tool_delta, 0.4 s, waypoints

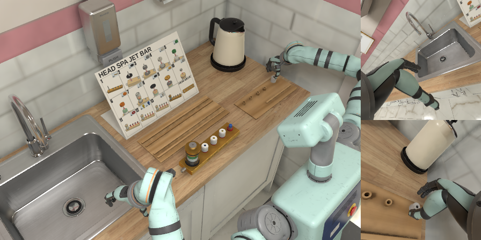R 415 1045 1265, 0 100 -1, -37 1 93, 42, tips 13 12 104, 20 67 106, 5 67 105. L -147 846 470, -1 100 0, 93 1 -38, 81, tips 13 10 103, 18 -89 104, 3 -90 105. Base. Camera 1118, -1 73 68, 100 1 0

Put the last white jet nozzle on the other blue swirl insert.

R477516516499500504501t500501500i501499500m500499500 L500500500 B500500500
